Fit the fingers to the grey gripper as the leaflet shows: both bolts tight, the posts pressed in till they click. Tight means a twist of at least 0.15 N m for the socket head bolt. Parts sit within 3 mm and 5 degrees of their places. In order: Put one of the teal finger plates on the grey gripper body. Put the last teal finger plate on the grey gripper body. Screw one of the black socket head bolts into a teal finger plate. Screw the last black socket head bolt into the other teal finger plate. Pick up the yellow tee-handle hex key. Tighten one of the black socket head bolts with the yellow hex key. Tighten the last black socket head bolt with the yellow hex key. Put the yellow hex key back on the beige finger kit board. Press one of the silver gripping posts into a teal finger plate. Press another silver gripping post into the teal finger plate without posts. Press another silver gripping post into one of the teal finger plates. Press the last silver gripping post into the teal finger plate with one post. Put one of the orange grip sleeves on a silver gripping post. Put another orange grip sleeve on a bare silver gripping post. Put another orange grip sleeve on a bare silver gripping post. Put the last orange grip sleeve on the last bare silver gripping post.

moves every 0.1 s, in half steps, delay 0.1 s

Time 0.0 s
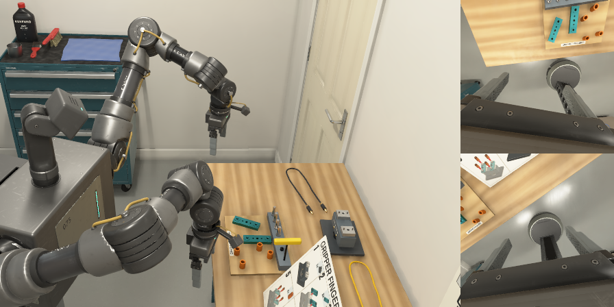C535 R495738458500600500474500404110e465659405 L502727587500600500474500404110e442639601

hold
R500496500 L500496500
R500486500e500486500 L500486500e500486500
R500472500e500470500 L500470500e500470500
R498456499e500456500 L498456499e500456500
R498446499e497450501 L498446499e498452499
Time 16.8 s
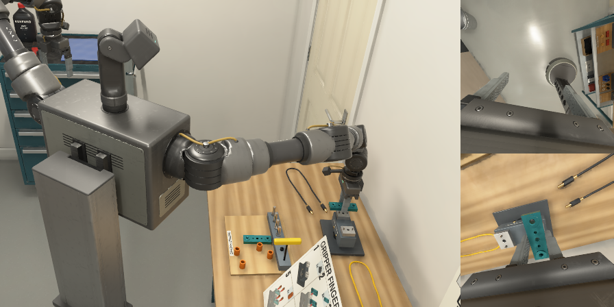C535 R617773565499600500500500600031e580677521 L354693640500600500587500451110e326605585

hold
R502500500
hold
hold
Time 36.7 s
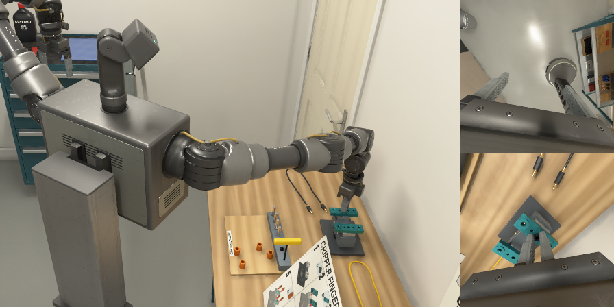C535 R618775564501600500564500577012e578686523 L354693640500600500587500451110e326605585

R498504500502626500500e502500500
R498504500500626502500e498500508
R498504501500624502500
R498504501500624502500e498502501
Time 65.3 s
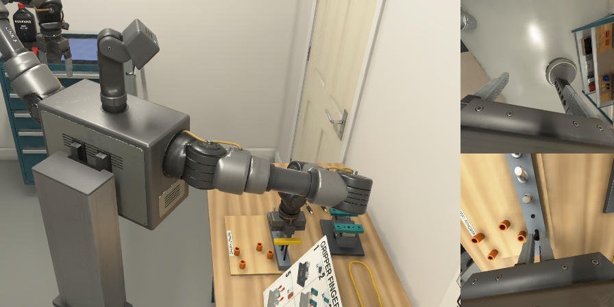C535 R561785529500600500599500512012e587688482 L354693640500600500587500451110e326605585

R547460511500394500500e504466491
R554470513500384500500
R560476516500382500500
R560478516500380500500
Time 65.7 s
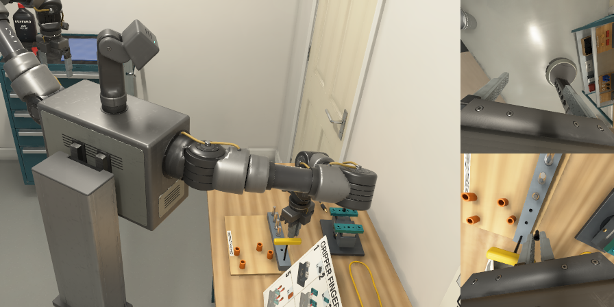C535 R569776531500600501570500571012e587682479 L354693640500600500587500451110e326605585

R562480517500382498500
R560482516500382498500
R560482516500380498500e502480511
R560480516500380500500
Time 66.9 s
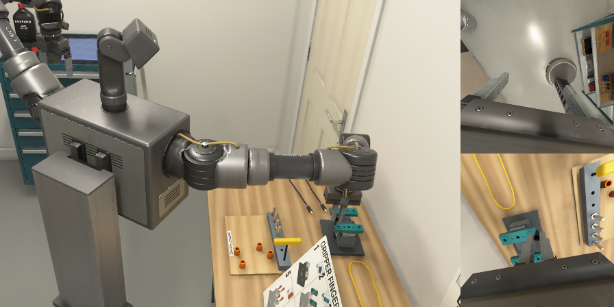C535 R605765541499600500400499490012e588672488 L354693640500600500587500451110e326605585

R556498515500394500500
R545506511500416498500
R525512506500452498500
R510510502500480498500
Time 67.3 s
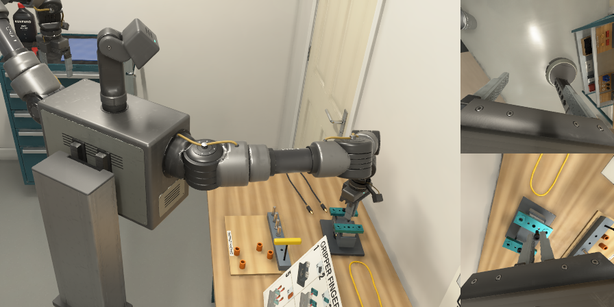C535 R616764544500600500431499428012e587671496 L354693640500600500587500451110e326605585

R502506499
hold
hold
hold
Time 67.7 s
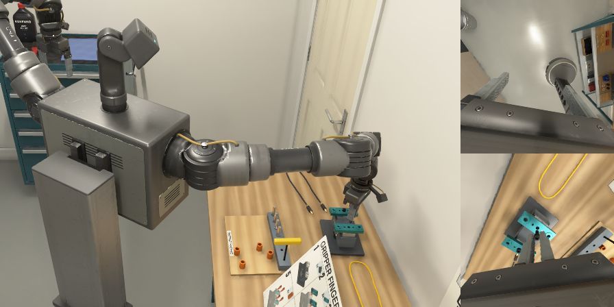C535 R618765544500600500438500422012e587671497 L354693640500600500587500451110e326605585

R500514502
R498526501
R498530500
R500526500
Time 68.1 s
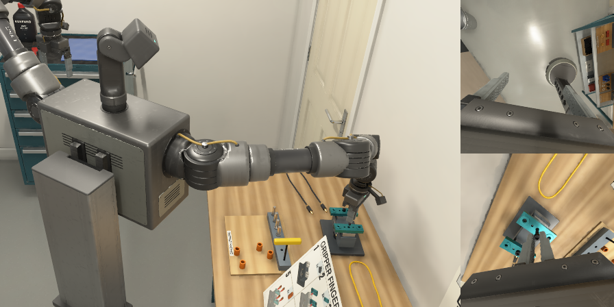C535 R618769544500600500437500422012e587673498 L354693640500600500587500451110e326605585

R500524500
R500522500
R500520500
R500514500
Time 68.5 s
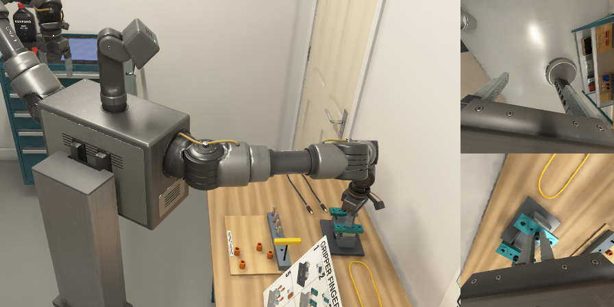C535 R618774544500600500437500422012e586675499 L354693640500600500587500451110e326605585

R500508500
hold
hold
hold
R500504502502530500500
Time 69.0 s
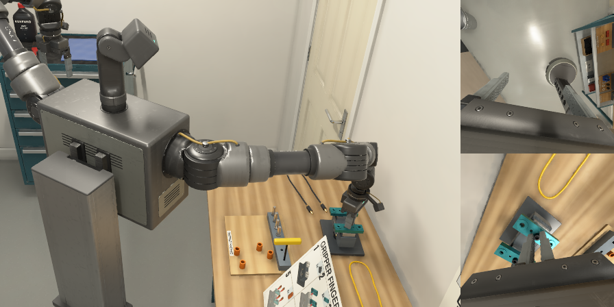C535 R618775544500600500437500422012e586676499 L354693640500600500587500451110e326605585

R500504502502564500500
R501504502500594500500
R501504502500614500500
R501504502500624500500e499514498
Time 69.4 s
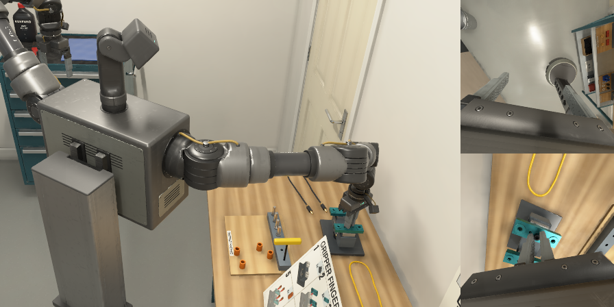C535 R618775544500600500414500449012e586678499 L354693640500600500587500451110e326605585

R502504500502624500500
R500504500500626500500
R500504500500626500500
R500504500500628500500
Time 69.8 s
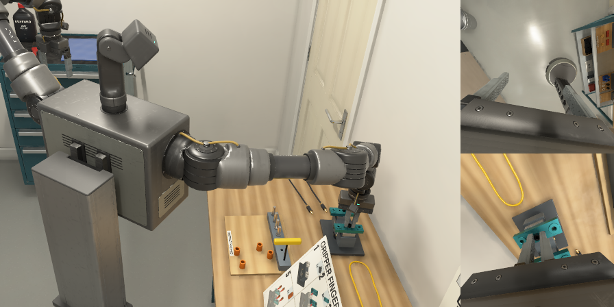C535 R618775544500600500404500529012e586681498 L354693640500600500587500451110e326605585

R500504500500626500500
R500504500500626500500
R500504500500626500500e499510498
R498504500500624500500
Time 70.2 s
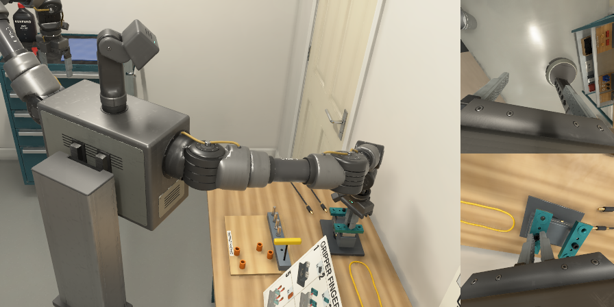C535 R618775544500600500460500592012e586684497 L354693640500600500587500451110e326605585

R498504500500626500500e502500500
R498504500500628500500
R498504500500624500500e502500500
R498504500500626500500e501500502
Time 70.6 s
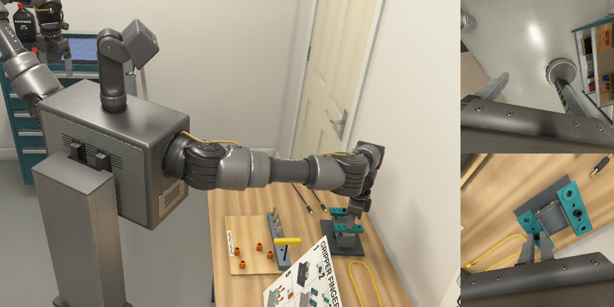C535 R618775543500600500542500591012e586685497 L354693640500600500587500451110e326605585

R498504501500626500500
R498504501500626500500e500502500
R498504501500628500500
R498504501500626500500e501498504
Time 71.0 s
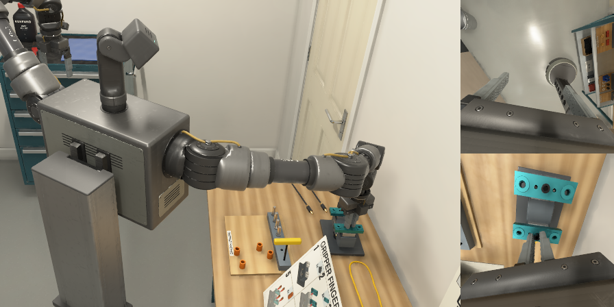C535 R618775543501600500596499527012e586685496 L354693640500600500587500451110e326605585

R498504501500626500500
R498504501502624500500e502498500
R497504503502626500500
R497504503500628500500e500498502
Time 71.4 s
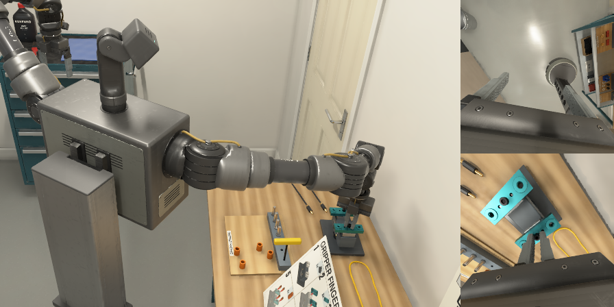C535 R618775543500600500584500446012e586685496 L354693640500600500587500451110e326605585

R499504504500624502500
R499504504502610500500
R500504502502588500500
R500504502500552500500
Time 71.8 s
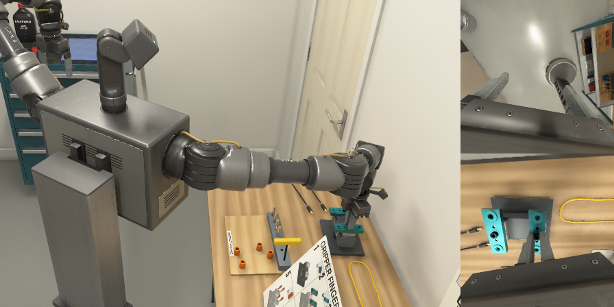C535 R618775543500600500518500402012e586686497 L354693640500600500587500451110e326605585

hold
R500504502500504500500
hold
hold
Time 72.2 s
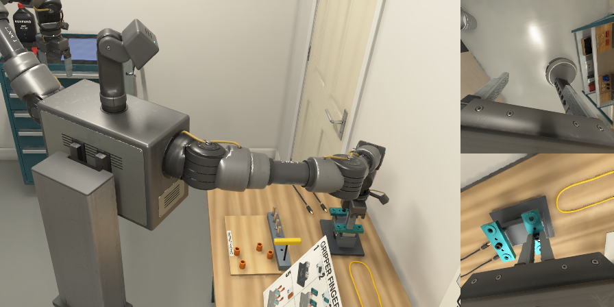C535 R618775543500600500494500400012e586687497 L354693640500600500587500451110e326605585

R500504502500500500514
R500504502500500500507
hold
hold
R500500500500484500500
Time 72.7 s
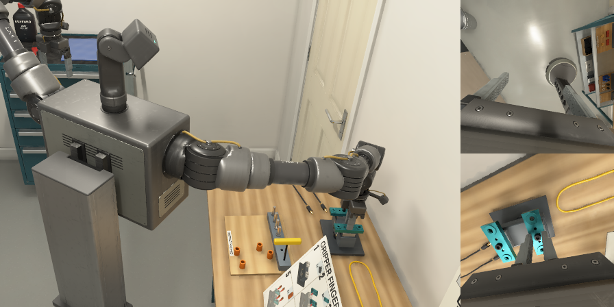C535 R618775544500600500494500400019e586687497 L354693640500600500587500451110e326605585

R500496498502454500500
R500494498502420500500e504482499
R502496499500394500500
R502498500500384500500
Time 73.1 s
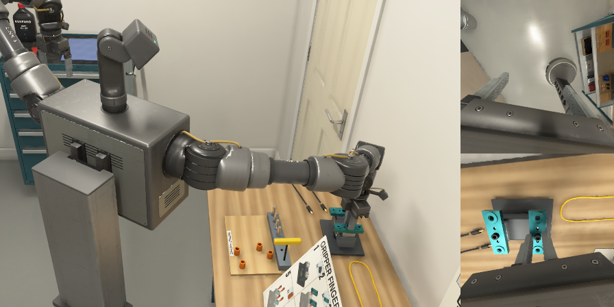C535 R618775544500600501531500405019e586686496 L354693640500600500587500451110e326605585

R500500500500378500500
R500500500500374500500
R500500500500374500500
R500500500500376500500e500478508
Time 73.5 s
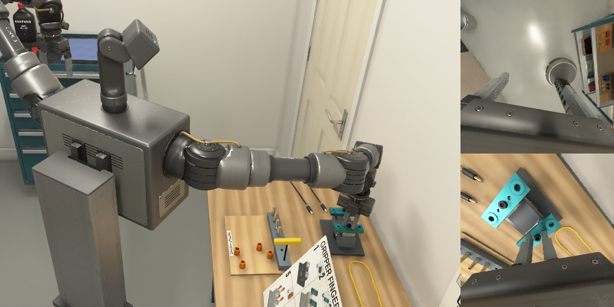C535 R618775544500600500591500459019e586683497 L354693640500600500587500451110e326605585

R500500500500376500500
R500500500500376500500
R498500500500374500500
R500500500500376500500
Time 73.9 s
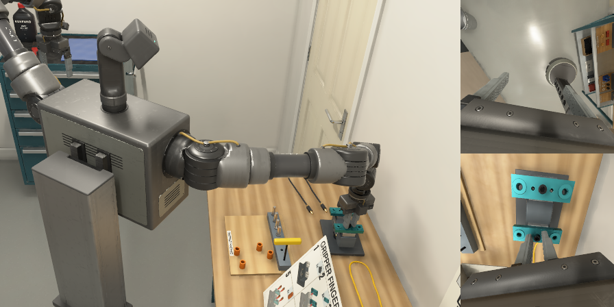C535 R618775544500600500591500542019e586679498 L354693640500600500587500451110e326605585

R500498500500376500500
R500498500500376500500
R500500500500376500500
R500500500500374500500
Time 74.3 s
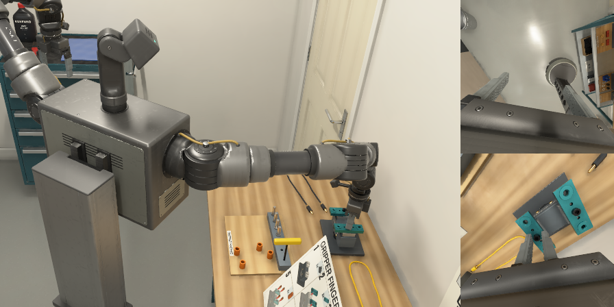C535 R618775544500600500529500596019e586676500 L354693640500600500587500451110e326605585

R500500500502376500500e502498499
R498500500502376500500e502506492
R500500498500378500500
R500500498500376500500e498500500
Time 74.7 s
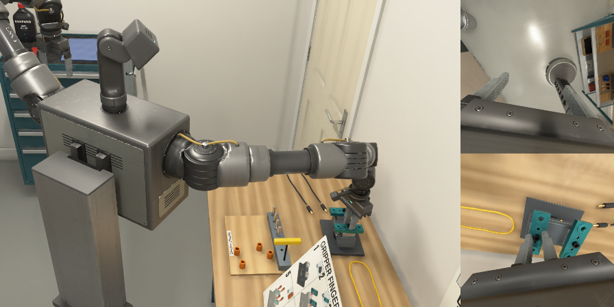C535 R618775544500600500447500585019e586676500 L354693640500600500587500451110e326605585

R500500500500376500500
R500500500500376500500e502502500
R500498502500376500500
R500500500500376500500e499504498
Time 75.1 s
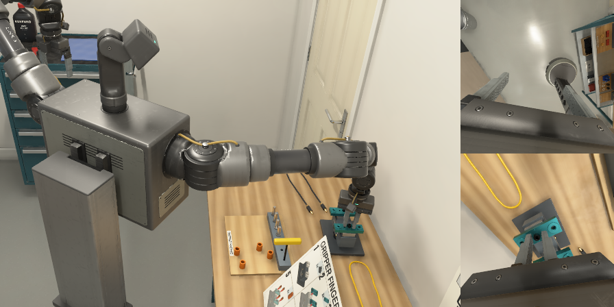C535 R618775544500600500401500516019e586675500 L354693640500600500587500451110e326605585

R500500500500374500500
R500500498502384500500
R500500500500400500500
R500498500500432500500
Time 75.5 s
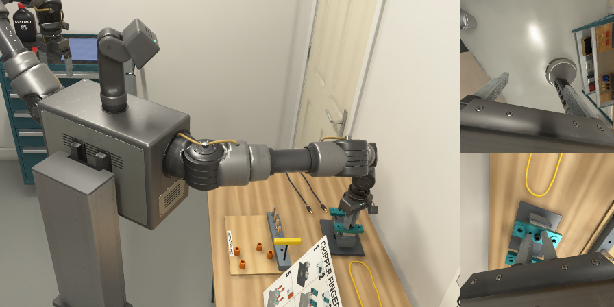C535 R618775544500600500421500439019e586674500 L354693640500600500587500451110e326605585

R500498502500464500500
hold
hold
hold
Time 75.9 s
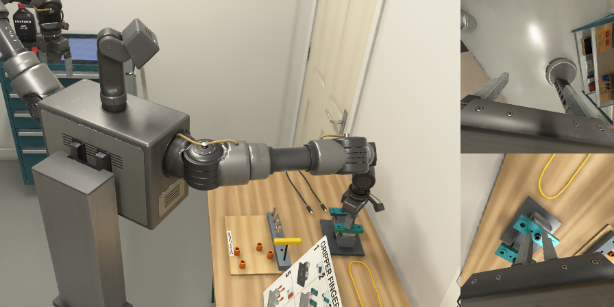C535 R618775544500600500437500422019e586673501 L354693640500600500587500451110e326605585

R500500500500500500481
hold
hold
hold
R500500500500518500500
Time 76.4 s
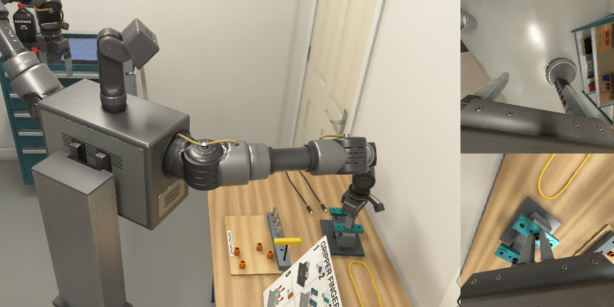C535 R618775544500600500437500422011e586673501 L354693640500600500587500451110e326605585

R500500500500546500500
R500500500500578500500
R500500500500602500500
R500500500500616500500
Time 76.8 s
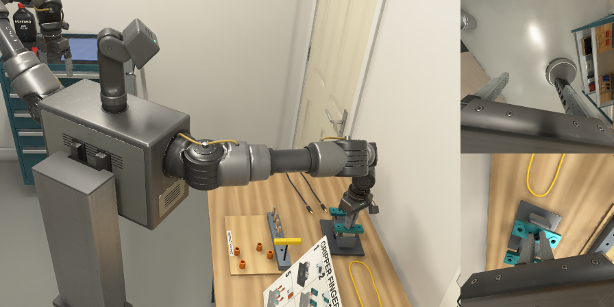C535 R618775544500600500413500450011e586674500 L354693640500600500587500451110e326605585

R500500500500622500500
R500500500500624500500
R500500500500624500500
R500500500500622500500
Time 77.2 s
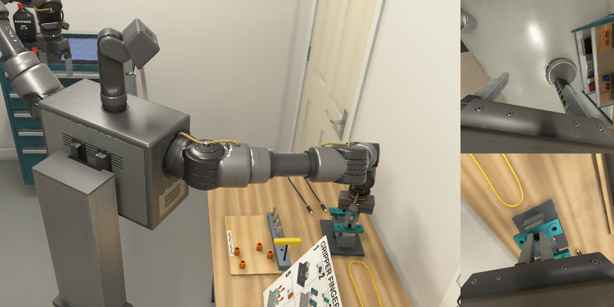C535 R618775544500600500405500531011e586678499 L354693640500600500587500451110e326605585

R500500500500622500500
R498500501500624500500
R498500501500622500500
R498500501500624500500
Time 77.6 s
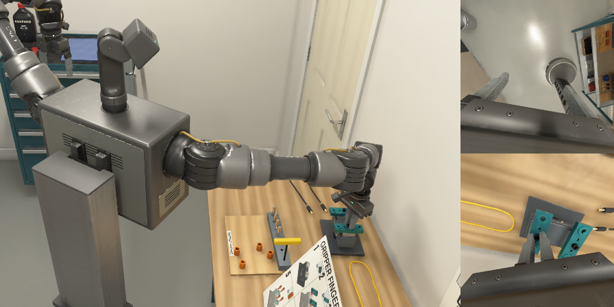C535 R618775544500600500459500591011e586682498 L354693640500600500587500451110e326605585

R498500501500624500500
R498500501500624500500e501506502
R498500501500622500500
R498502501500622500500e501498502
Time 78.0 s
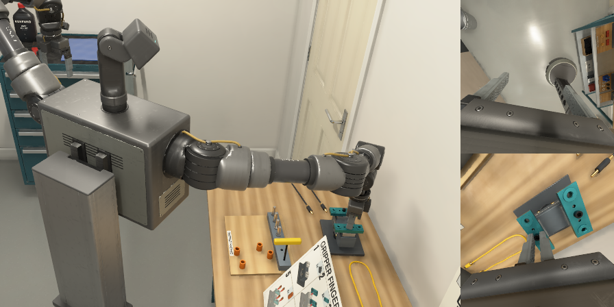C535 R618775543500600500541500591011e586685497 L354693640500600500587500451110e326605585

R498502501500622500500
R498502501500622500500e501498504
R498502501500622502500
R498502501500622500500e501500504
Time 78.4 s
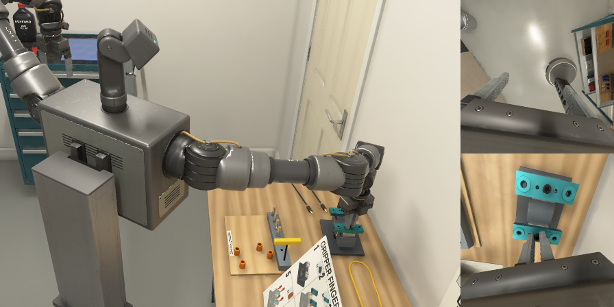C535 R618775543500600500595500530011e586685497 L354692640500600500587500451110e326605585

R500502502500624500500e501500504
R500502502500622500500
R500502502500624500500e500500502
R500502502500624500500
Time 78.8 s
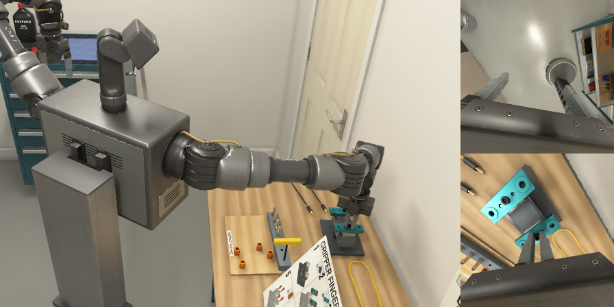C535 R618775543500600500586500450011e586685497 L354693640500600500587500451110e326605585

R500502502500624500500e499496498
R500502502500614500500
R500502502500600500500
R500502502500570500500
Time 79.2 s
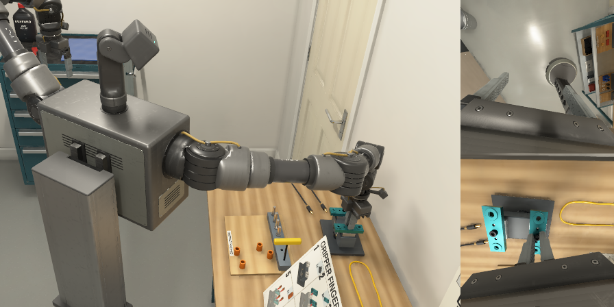C535 R618775543500600500523500403011e586685497 L354693640500600500587500451110e326605585

R500502502500536500500
hold
hold
hold
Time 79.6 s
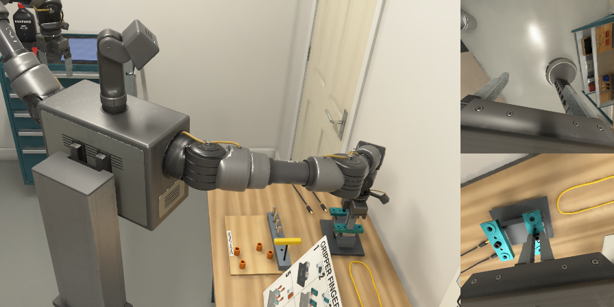C535 R618775543500600500500500400011e586686497 L354693640500600500587500451110e326605585

R500502502500500500514
R500502502500500500508
hold
hold
hold
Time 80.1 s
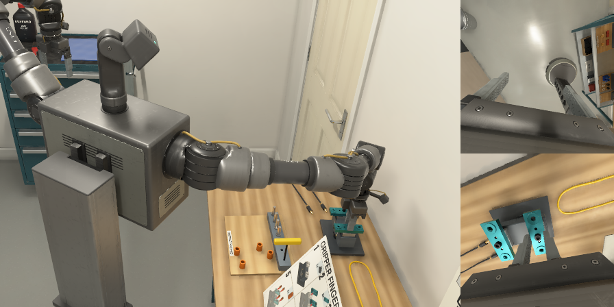C535 R618775544500600500500500400021e586687497 L354693640500600500587500451110e326605585

R500498498
R500498498500482500500
R500498498500454500500
R500500500500422500500
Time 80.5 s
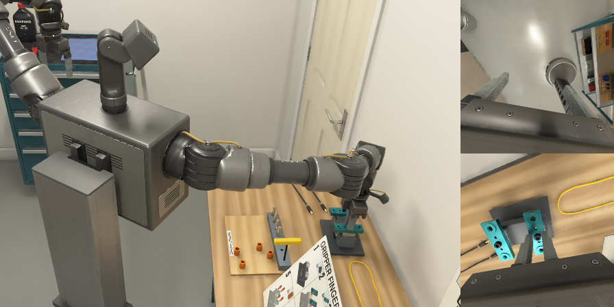C535 R618775544500600500503500400019e586686497 L354693640500600500587500451110e326605585

R500500500500398500500e500484500
R500500500502382500500
R500498500502376500500
R500498498500376500500
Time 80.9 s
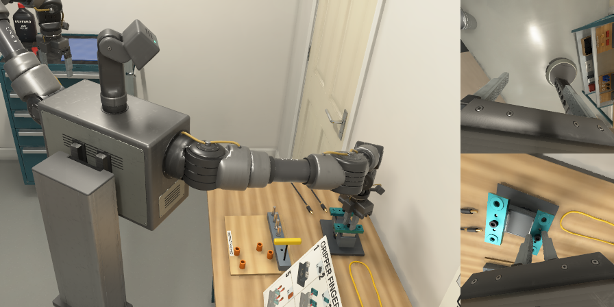C535 R618775544500600500562500422019e586684497 L354693640500600500587500451110e326605585

R500500500500378500500e499478506
R500500500500378500500
R500500500500376500500
R500500500500378500500
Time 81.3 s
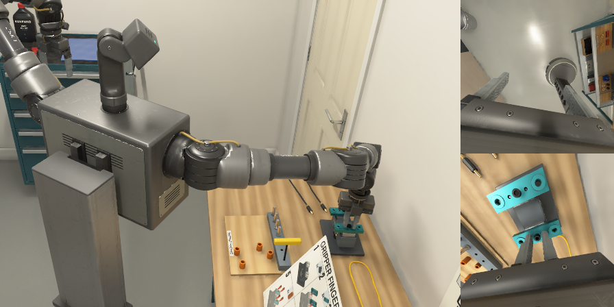C535 R618775544500600500600500495019e586680498 L354692640500600500587500451110e326605585

R500498500500376500500
R500500500500376500500
R500500500500376500500e498478508
R500500500500378500500
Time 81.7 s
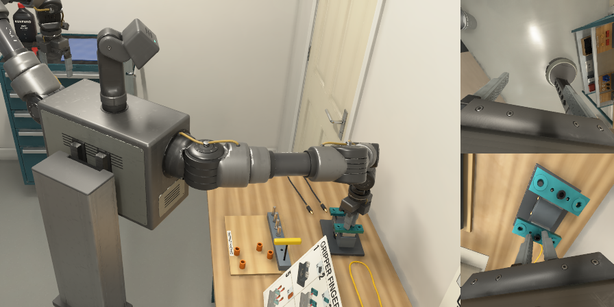C535 R618775544500600500570500571019e586678499 L354693640500600500587500451110e326605585

R500498500502378500500e500492498
R498498500502378500500
R500500498500376500500e500504498
R500500498500376500500
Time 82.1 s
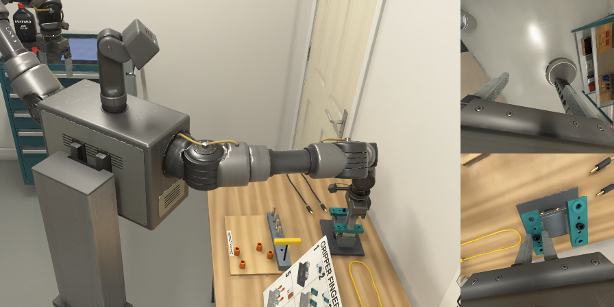C535 R618775544500600500494500600019e586675500 L354693640500600500587500451110e326605585

R500500500500378500500e500502500
R500500502500376500500
R500500500500376500500e499504498
R500500500500376500500e499508496
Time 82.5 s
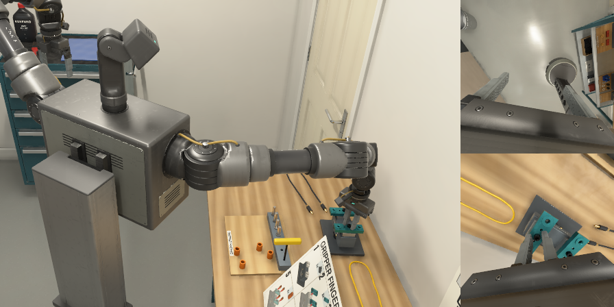C535 R618775544500600500422500562019e586675500 L354693640500600500587500451110e326605585

R500500498500376500500
R500500500500376500500e498498500
R500498500500378500500
R500500500500386502500
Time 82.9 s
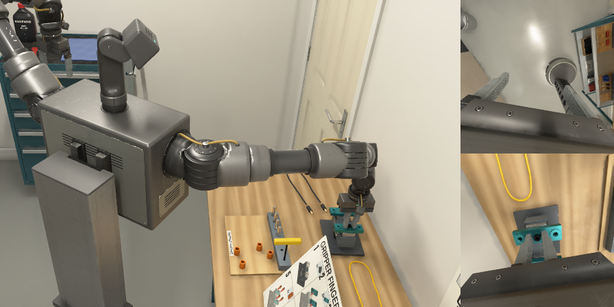C535 R618775543500600500402500482019e586675500 L354693640500600500587500451110e326605585

R500500500500400502500
R500500500500430500500
R500500500500464500500
hold
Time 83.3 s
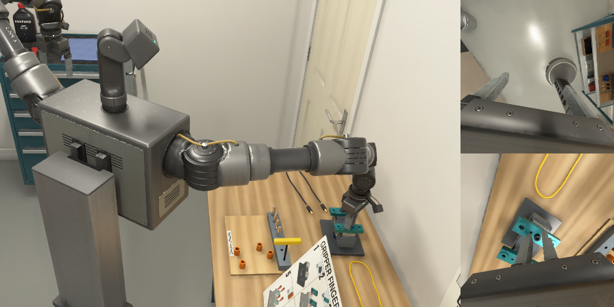C535 R618775544500600500434500425019e586673501 L354693640500600500587500451110e326605585

hold
hold
R500498500500502500481
hold
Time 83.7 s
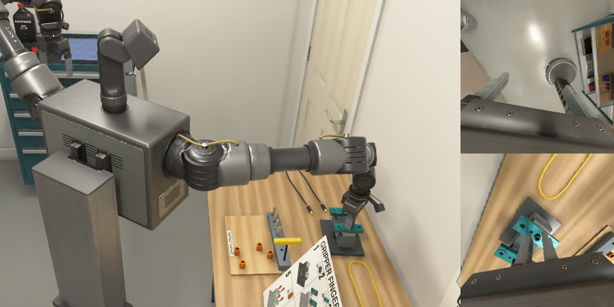C535 R618775544500600500438500422019e586673501 L354693640500600500587500451110e326605585

hold
R500500500
R500500500500504500500
R500500500500530500500
